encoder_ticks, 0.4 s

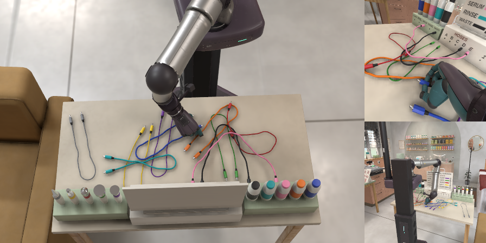R joints 41 92 -13 105 -73 -59 15, 280 -97 804, -11 36 -93, 96 29 0, 0, tips 18 36 106, 18 58 108, 7 45 63, -10 42 57, -22 42 51. Torso joints 915. Base. Camera 1097 -319 2581, -44 8 -90, 22 98 -1
2509,3100,1900,3242,1215,1381,2219,0,18,36,106,18,58,108,7,45,63,-10,42,57,-22,42,51,915,0,0,2048

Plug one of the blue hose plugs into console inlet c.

2519,2940,1861,3332,1161,1362,2313,0,21,55,93,23,39,95,7,45,63,-11,42,56,-21,42,51,916,0,0,2048
